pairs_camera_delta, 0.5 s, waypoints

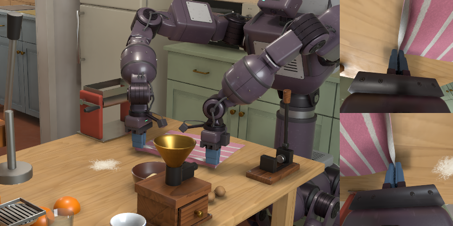R -105 104 1874, -2 96 29, -46 25 -85, 3. L 135 148 1753, -4 96 27, 46 -22 86, 3. Camera 682, 3 -96 -29

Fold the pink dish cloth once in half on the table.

R: position x=+41 y=-89 z=+47 rotation rx=+0.6 ry=+0.0 rz=-0.1 | L: position x=+39 y=-88 z=+49 rotation rx=+0.0 ry=+0.4 rz=-0.3 grip=+1
